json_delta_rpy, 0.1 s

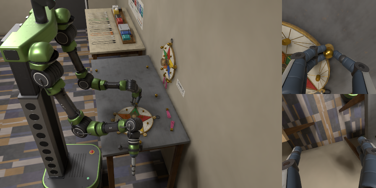R 520 -450 972, 0 0 -100, 0 100 0, 126, tips 0 -75 146, 12 74 147, -12 74 147. L 557 181 836, 0 0 -100, 65 76 0, 14, tips 0 17 144, 12 -15 146, -12 -14 146. Base. Camera 487 -1216 2110, 6 76 -64, 100 -4 4

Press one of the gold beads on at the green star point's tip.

{"left": {"position": {"x": 0.3, "y": 0.3, "z": -0.9}, "grip": 0.00}}
